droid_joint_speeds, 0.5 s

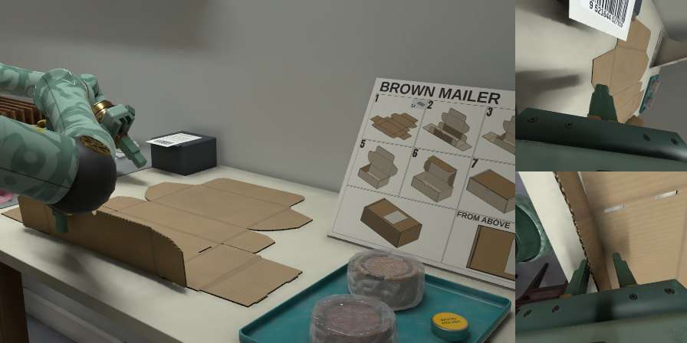R joints 72 -7 -77 86 105 -129 18, 407 103 826, -1 0 -100, 91 41 -1, 40. L joints 70 60 -70 64 147 -65 19, 611 382 835, 39 -64 -66, 17 -66 74, 0. Torso joints 254. Base. Camera 219 -890 1196, 46 84 -28, 88 -47 0

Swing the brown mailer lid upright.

[-0.03, 0.01, 0.00, -0.01, -0.04, 0.02, -0.04, 0.64, 0.00, -0.04, 0.01, -0.07, 0.02, -0.04, -0.02, 1.00, 0.000, 0.000, 0.000, 0.000]
